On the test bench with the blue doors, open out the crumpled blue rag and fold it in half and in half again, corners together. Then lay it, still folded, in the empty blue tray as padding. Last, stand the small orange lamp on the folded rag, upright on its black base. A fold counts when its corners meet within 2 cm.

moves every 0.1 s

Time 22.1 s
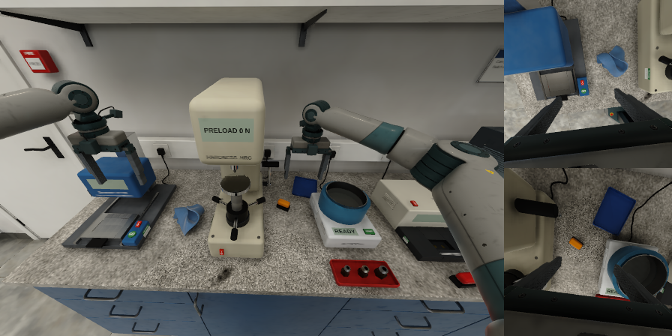C534 R552608391500600500600500498128e608551328 L392590361500600500600500498128e349535287

R501499499 L501499499
hold
R501500499
Re498499501 Le501497503
Re499497501 Le501494503
Re499495501 Le500491502
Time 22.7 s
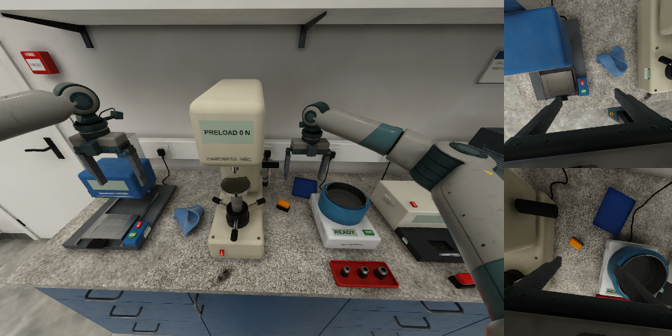C534 R552609391500600500600500498128e608553328 L392591361500600500600500498128e349536287

R501500498e499494501 L501500498e500490502
Re499493501 Le500488502
Re499491501 Le500487503
Re499490501 Le500485503
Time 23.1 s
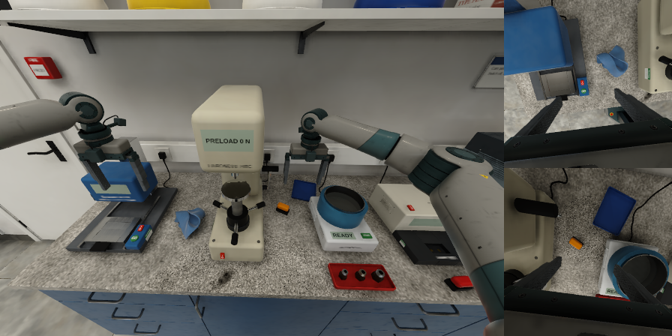C534 R552615391500600500600500498128e608556328 L392597361500600500600500498128e349538287

Re499490501 Le500485503
Re499491501 Le500485503
Re498491501 Le500486503
Re498490501 Le500485504
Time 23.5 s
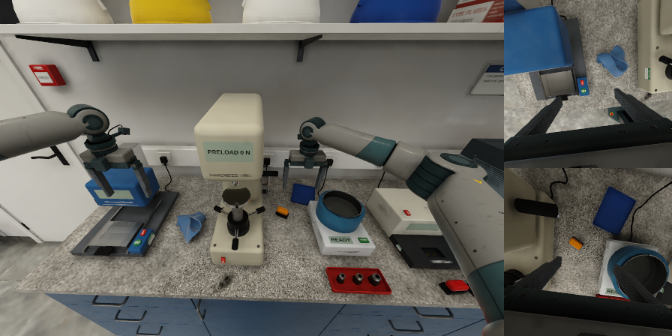C534 R552623391500600500600500498128e609560328 L391605361500600500600500498128e348540287

Re498489500 Le500483504
Re498487500 Le500481504
Re497486500 Le501480504
Re497487500 Le501481504
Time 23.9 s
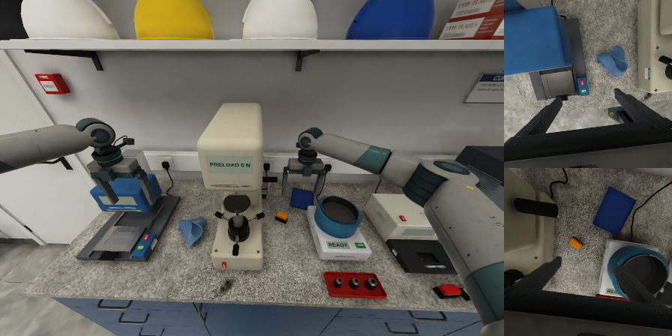C534 R552632391500600500600500498128e609565327 L392614361500600500600500498128e348544287

Re496487500 Le501482505
Re496487500 L501498499e502481505
Re496487500 Le502481505
Re496488500 Le502481505
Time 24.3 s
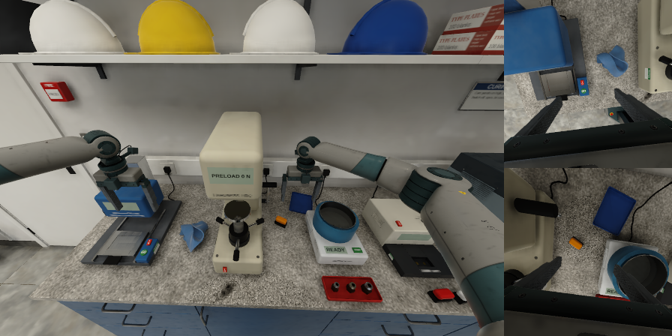C534 R552641391500600500600500498128e608569327 L392623361500600500600500498128e348547288

Re496490500 Le502484505
R501498499e496492500 L501498499e502488505
R501498499e496494501 Le502491505
Re496496501
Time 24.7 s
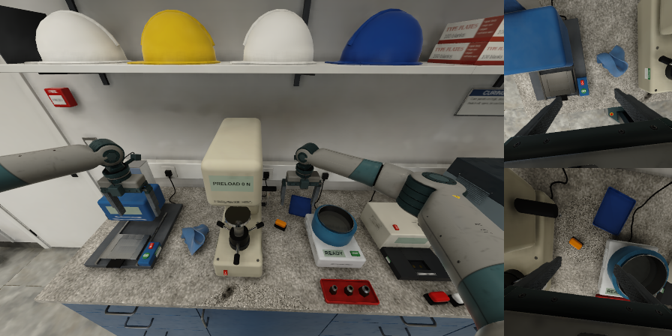C534 R552647391500600500600500498128e608572327 L392629361500600500600500498128e348548288

hold
hold
hold
hold
L513512493506498501460
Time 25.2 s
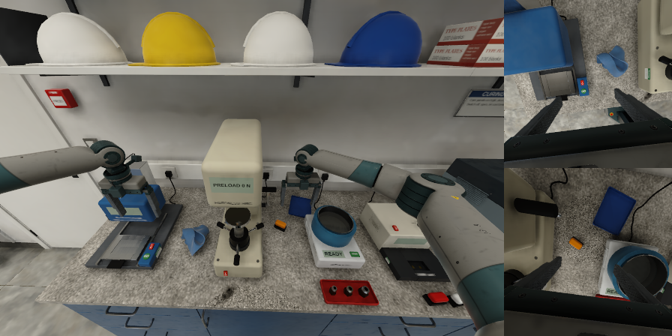C534 R552648391500600500600500498128e608572327 L392630361500600500600500498128e348548288

L526527487512497501460
L536540481517496501460
L541544479519495500468
L542544479519495500500
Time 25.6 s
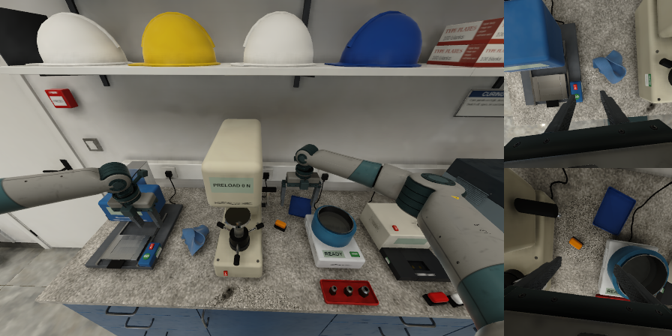C534 R552648391500600500600500498128e608572327 L402642356498599517600502503060e346553285

L543544480519495500500
L542545482519495500500
L542546486519496499500e512532518
L540547491518496499500
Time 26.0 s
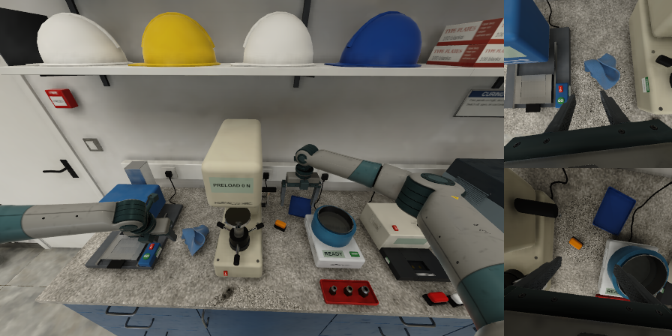C534 R552648391500600500600500498128e607572327 L414657351495593536600502508060e347562288

L538547495517497500500
L536548498517497501500
L534548501516497501500e531553528
L534548503516496501500e534556526
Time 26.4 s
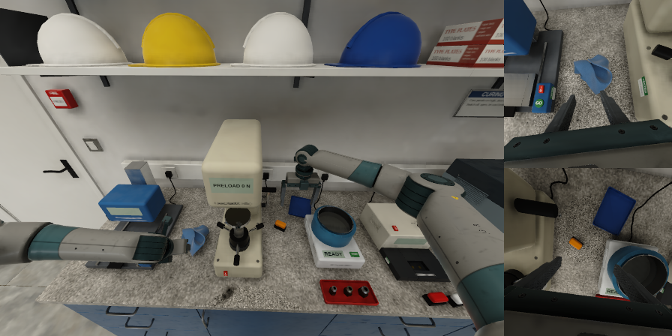C534 R552648391500600500600500498128e607572327 L424671351493587550599501512060e354576296

L532546503515496501500e536555523
L524533501512497501500
L514518500507499500500
hold
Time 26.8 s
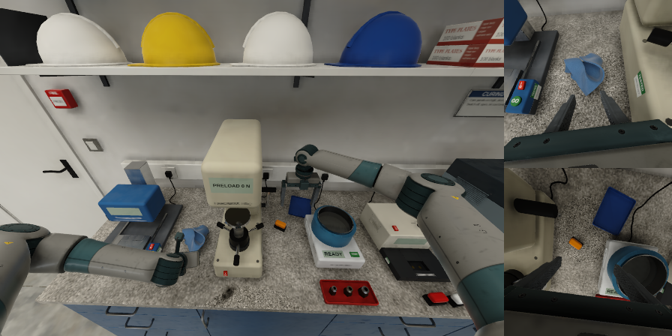C534 R552648391500600500600500498128e607572326 L432683351490579560599500515060e363590302

hold
hold
hold
hold
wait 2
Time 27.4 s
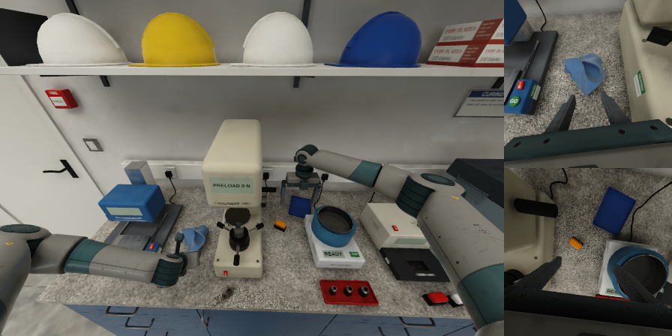C534 R552648391500600500600500498128e607572327 L432683352491579561599500515060e363591302

L500498498
hold
hold
hold
L499511503500500501506
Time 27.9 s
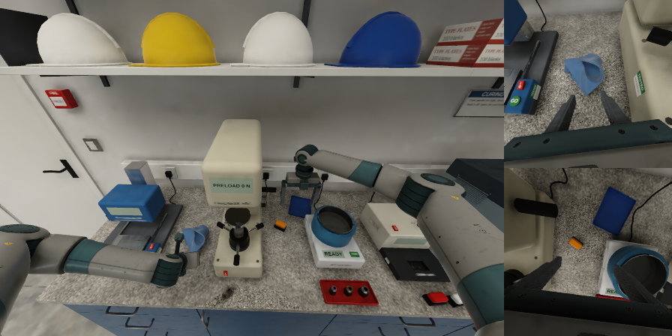C534 R552648391500600500600500498128e607572327 L432683352491579561599500515062e363591302

L498524507
L496531512e510513504
L495530515e510511505
L495522517e508507505
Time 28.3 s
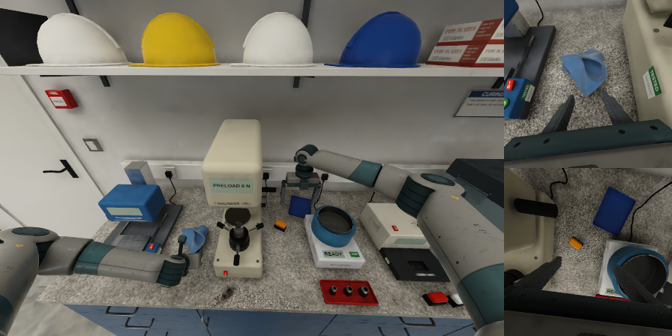C534 R552648391500600500600500498128e607572327 L431692356490579561599501515066e366594302

L495514517e506503505
L497506513e504499505
hold
hold
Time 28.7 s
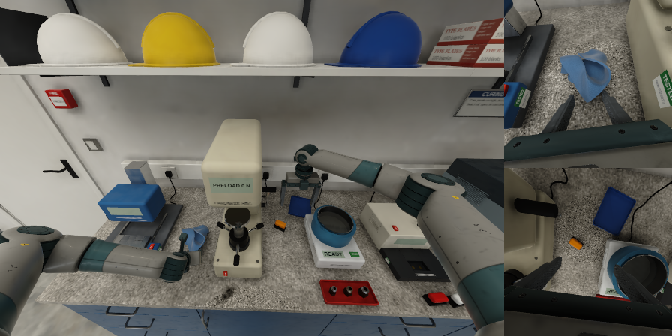C534 R552648391500600500600500498128e607572327 L430695360490579561599501515066e367595303

L500500500
hold
hold
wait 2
L500499499500500500460
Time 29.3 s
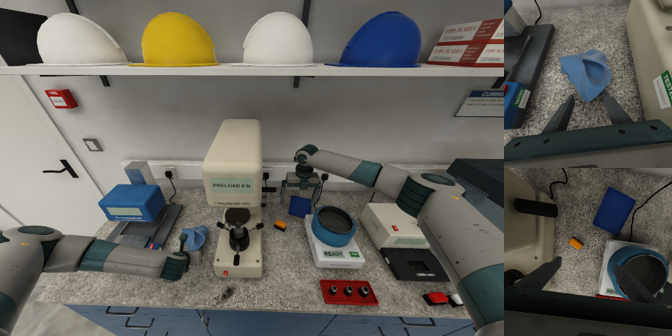C534 R552648391500600500600500498128e607572327 L429695360490579561599501515066e367595303

L500499499500500500460
L500498499500500500460
L501498499500500500490
L501498499501500500493
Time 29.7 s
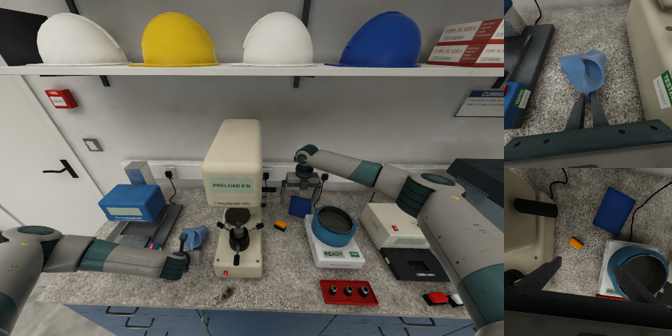C534 R552648391500600500600500498128e607572327 L429695360490579561599501515016e367595303

L501499499501500500492
L500499499500500500495
L500499499
hold
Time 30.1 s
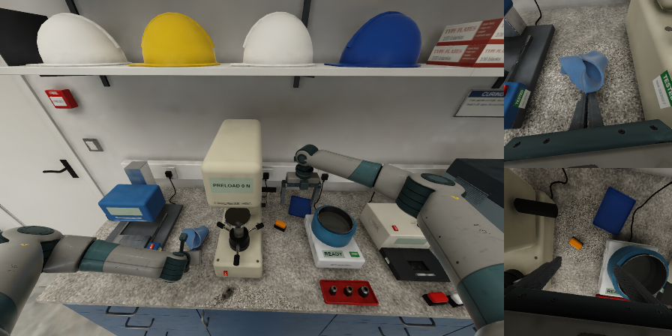C534 R552648391500600500600500498128e607572327 L429695360490579561599501515004e367595303

hold
hold
hold
L499483495494500499500
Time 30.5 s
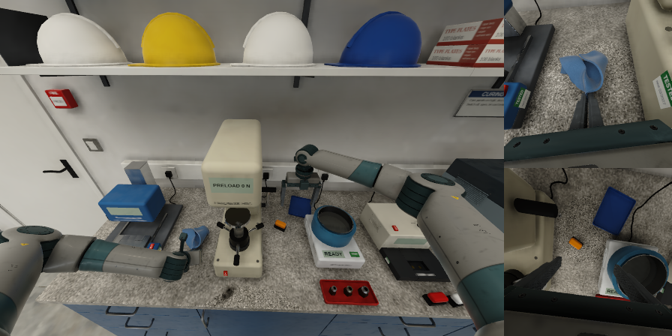C534 R552648391500600500600500498128e607572327 L429695360490579561599501515004e367595303

L497467491487500498500
L496452487482500497500e484450505
L497446484479500496500
L497444478477500496500
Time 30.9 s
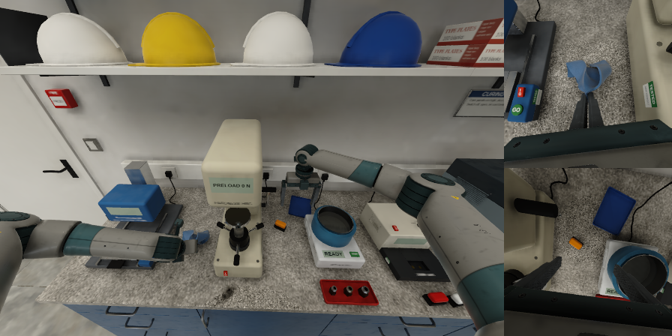C534 R552648391500600500600500498128e607572327 L428683357492587548599500515004e362583304

L497443472475500496500
L497443464473500496500
L496443456472500495500e487452492
L496444450471500495500
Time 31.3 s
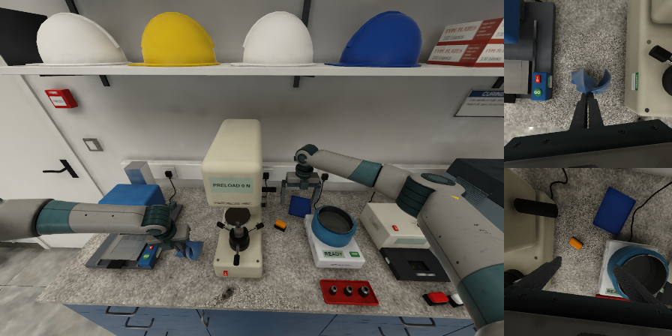C534 R552648391500600500600500498128e607572327 L427666348496597523599500515004e357567302

L496445445470500495500
L496450439469500495500
L496457434468500495500
L497471429469500496500
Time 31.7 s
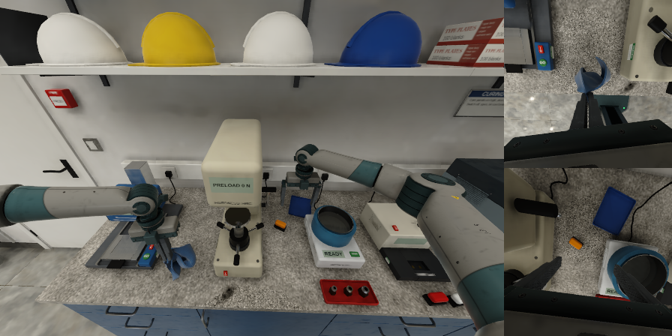C534 R552648391500600500600500498128e607572327 L425651330501600492599500516004e353557297

L498485425471500496500e492498490
L498499423473500496500
L499510425475500496500
L499523434479500497500
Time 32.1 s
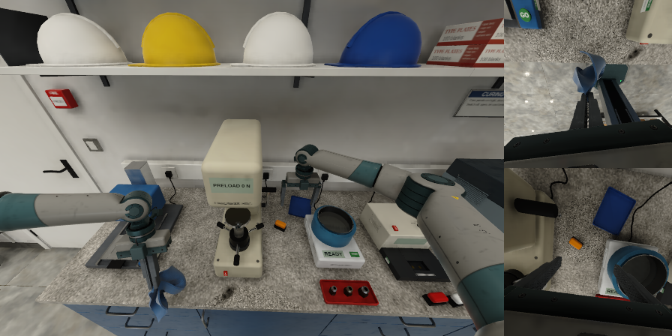C534 R552648391500600500600500498128e607572327 L424650305506592461599500515004e350558293

L499534446484500498500
L499544461
R501499499 L500550473e506526505
L500554481e508524508
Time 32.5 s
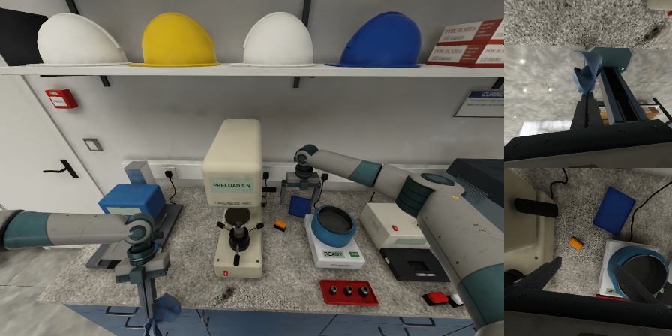C534 R552648391500600500600500498128e608572327 L424663292507587451599500515003e350566292

L501556486
L500556488
L501553489
L500539491
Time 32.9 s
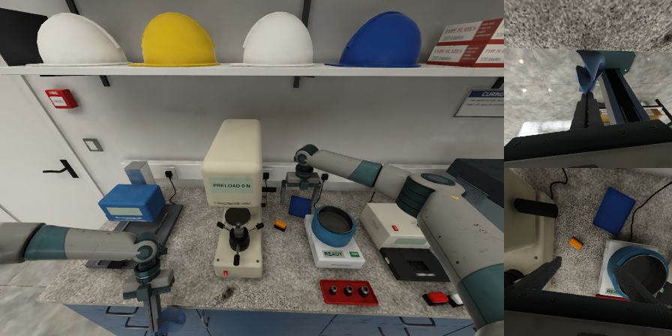C534 R552648391500600500600500498128e607572327 L424681289507586450599500515003e353574295

hold
hold
hold
hold
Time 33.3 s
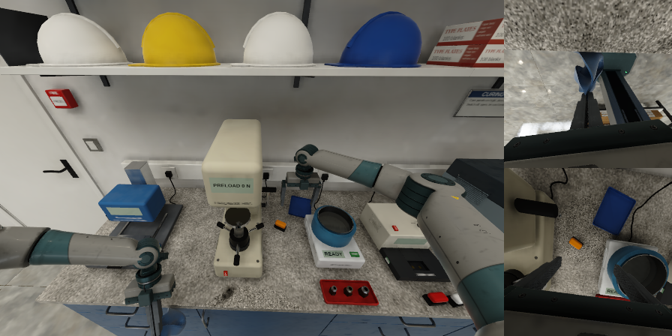C534 R552648391500600500600500498128e608572327 L424685288507587451599500515003e354577295

hold
hold
hold
hold
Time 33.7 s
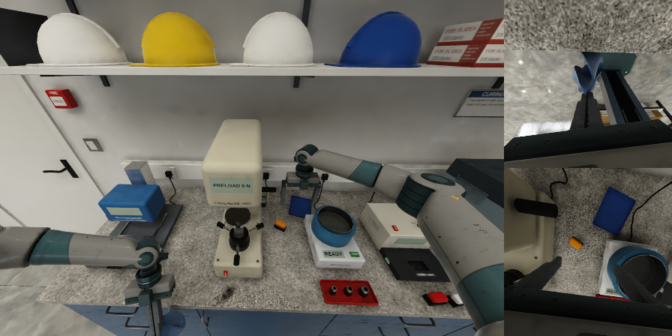C534 R552648391500600500600500498128e608572327 L424685288507587451599500515003e354577295

hold
hold
hold
hold
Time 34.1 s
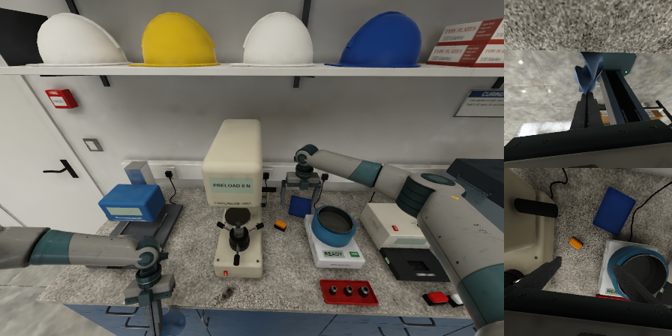C534 R552648391500600500600500498128e607572327 L424685288507587451599500515003e354577295

hold
hold
hold
hold
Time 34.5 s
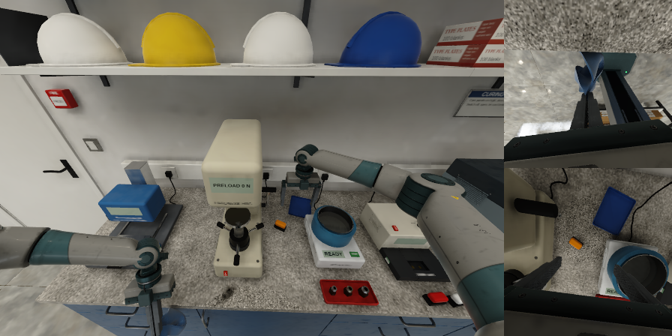C534 R552648391500600500600500498128e608572327 L424685288507587451599500515003e354577295

hold
hold
hold
hold
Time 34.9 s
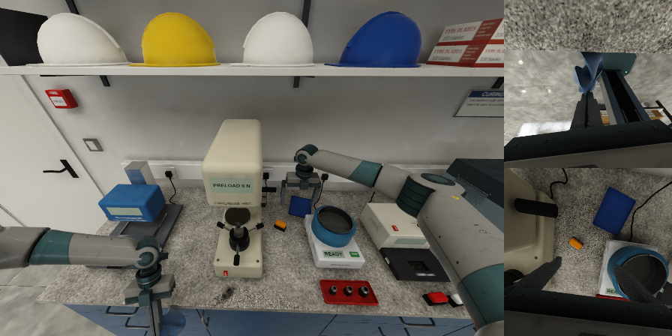C534 R552648391500600500600500498128e608572327 L424685288507587451599500515003e354577295

hold
hold
hold
hold
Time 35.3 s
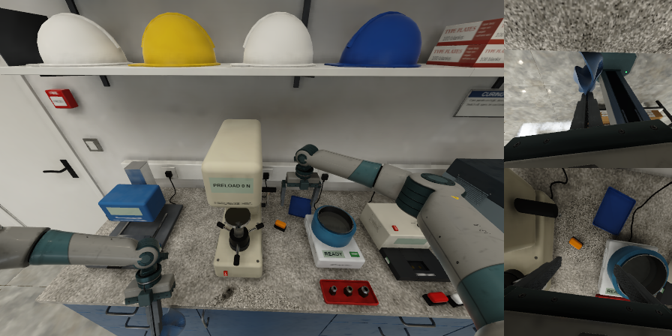C534 R552648391500600500600500498128e608572327 L424685288507587451599500515003e354577295

hold
R496501477500500504500
R492503455500500507500
R489505435501500510500
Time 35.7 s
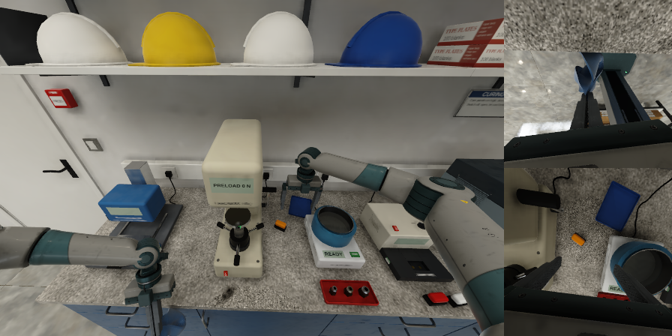C534 R551648386498600500600502497128e612573324 L424685288508587451599500515003e354577295

R488505428501500511500e544513469
R487506425500500511500e543512467
R486506425500500512500
R484508426499500512500
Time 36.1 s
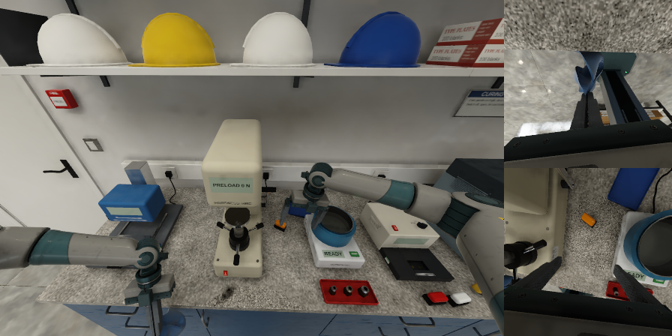C534 R546650362485599502599515498128e625577315 L423685288507587451599500515003e353577295

R482510427499500512500
R478513428499499514500
R473516430499499517500
R469520433500500520500e524526463
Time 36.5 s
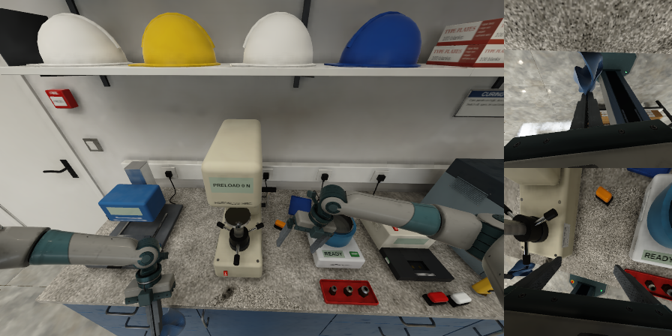C534 R539655340470595501595530498128e635584304 L424685288507587451599500515003e354577295

R465523436500500522500
R462525438500500523500
R461527440500500523500
R460527441500500523500
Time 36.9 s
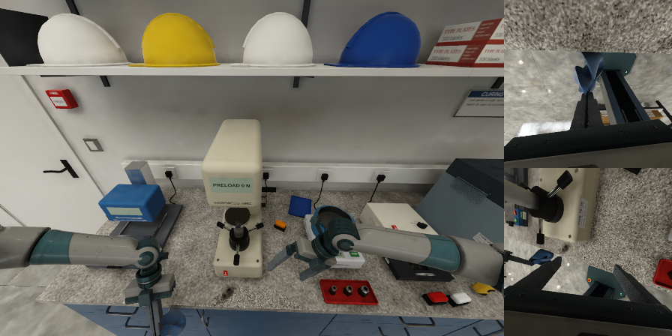C534 R529662324451587502587549498128e641594292 L423685288507587451599500515003e354577295

R460528442500500523500
R459529444501500524500
R458531447501500524500
R458533454501500522500
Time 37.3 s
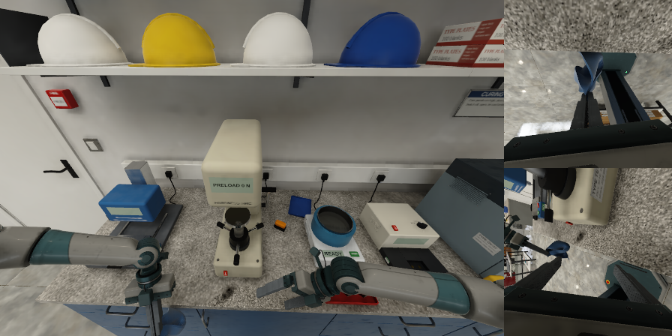C534 R515673305429570502570571498128e642607280 L423685289507587451599500515003e354577296

R459535461501500519500
R460537468501500516500
R460539473500500515500
R461540478500500514500e472533501
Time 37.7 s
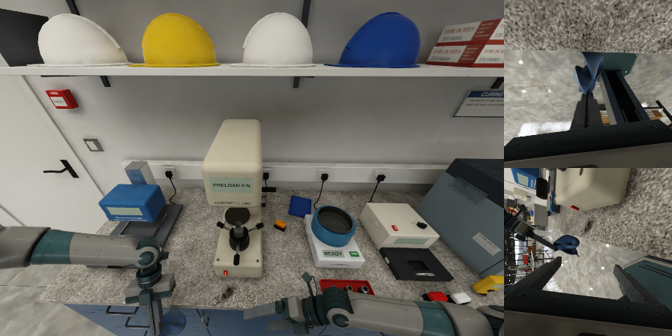C534 R502685295417556502556583499128e637620273 L423685289507587451599500515003e354577296

R461541481501500513500e468528511
R461542483501500513500
R461542483501501513500
R462542485501501513500
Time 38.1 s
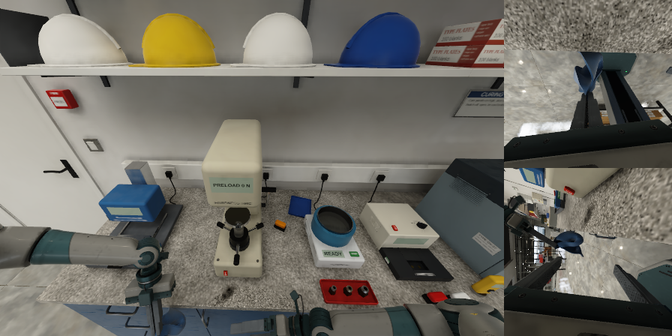C534 R489698289409542502542591499128e626628279 L423685289507587451599500515003e354578296

R465540486501500512500
R475528490
R486516493
R495505496500500501500
